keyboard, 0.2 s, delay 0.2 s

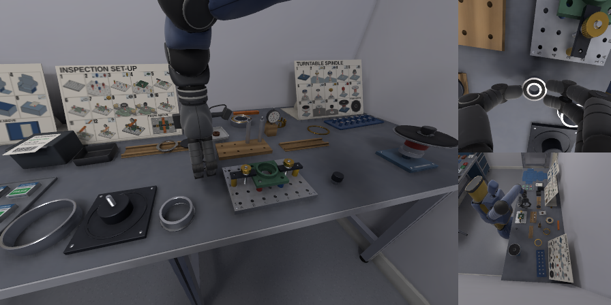R -76 270 331, 0 100 0, 30 0 -96, 37, tips 0 -32 159, 15 27 160, -15 27 160. Base. Head -3 34. Camera 317, 0 56 83, 100 0 0

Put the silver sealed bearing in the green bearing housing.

> d8 r19 s2 e1 x15
